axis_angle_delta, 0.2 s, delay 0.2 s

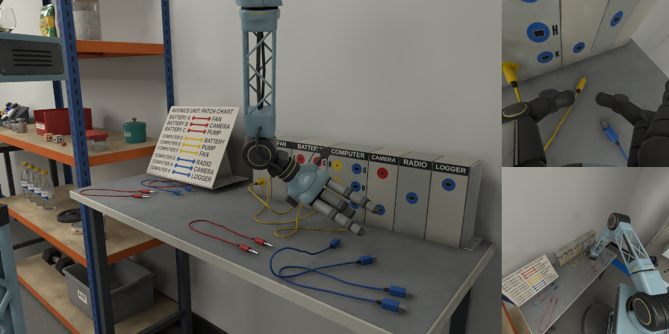R 501 -637 57, 32 -71 -63, -83 -53 17, 31, tips 0 -28 158, 30 124 157, 0 26 160, -30 125 157. Base. Camera -469 -713 412, 92 31 -24, 32 -95 -1

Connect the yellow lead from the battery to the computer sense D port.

position: 1.3 -2.2 -1.2; rotation: -0.39 0.66 -0.64 0.1; gripper: 3.1; thumb: 0.0 -0.1 0.1; index: 0.0 0.0 0.0; middle: 0.0 0.0 0.0; ring: 0.0 0.0 0.0
base: 0.0 0.0 0.0
